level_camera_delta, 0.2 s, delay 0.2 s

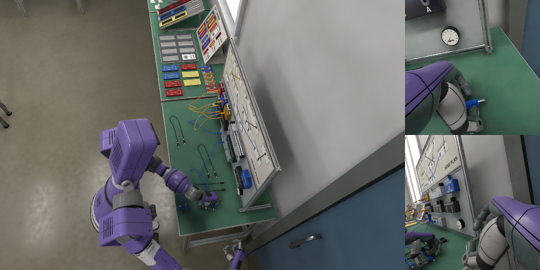R 268 1456 237, -26 50 82, 72 -47 51, 12, tips 18 28 106, 18 66 108, 6 43 74, -10 40 66. L 197 1579 456, 18 94 -30, -89 3 -45, 12, tips 17 -28 107, 17 -66 108, 6 -43 74, -10 -40 67. Base. Camera 1576, 7 85 52, 100 -8 0

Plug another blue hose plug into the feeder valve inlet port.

R500500500500500500501t500500500m500500499r500500499 L500501500500500500491t500495500i501509500m500500500r500500500 B500500500
